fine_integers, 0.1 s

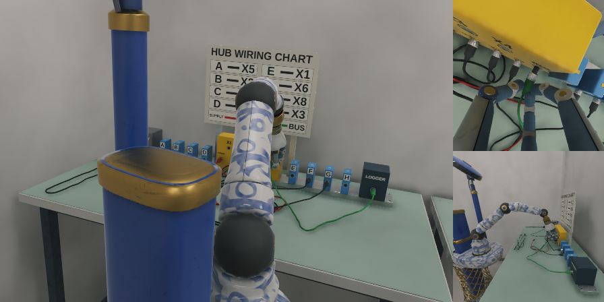R 695 248 100, 38 8 -92, 16 -99 -2, 8, tips 0 -16 147, 7 8 145, -7 6 144. Base. Camera -463 -277 545, 81 50 -31, 54 -84 6
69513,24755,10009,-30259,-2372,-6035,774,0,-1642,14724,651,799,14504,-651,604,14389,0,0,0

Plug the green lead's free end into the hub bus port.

69748,24756,10079,-30253,-2368,-6056,0,0,-311,14107,-372,-210,13780,176,-109,13857,2,3,0
